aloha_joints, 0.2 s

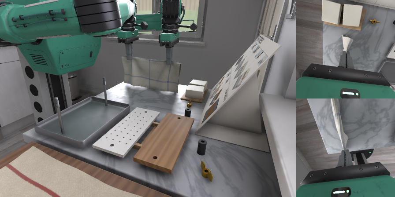R joints 96 2 -83 116 -83 91 -67, 342 114 929, 0 7 -100, 1 -100 -7, 2. L joints 93 33 -83 107 94 -101 75, 539 117 926, 0 7 -100, 1 -100 -7, 2. Torso joints 504. Base. Camera 793 -641 1089, -39 83 -39, 90 43 1
[1.630, 0.568, -1.453, 1.859, 1.639, -1.769, 1.306, 0.02, 1.670, 0.042, -1.441, 2.016, -1.454, 1.585, -1.163, 0.02, 0.504, 0.000, 0.000, 0.000]

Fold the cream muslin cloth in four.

[1.657, 0.462, -1.542, 1.814, 1.624, -1.770, 1.359, 0.00, 1.607, 0.161, -1.453, 2.136, -1.534, 1.509, -1.168, 0.00, 0.500, 0.000, 0.000, 0.000]
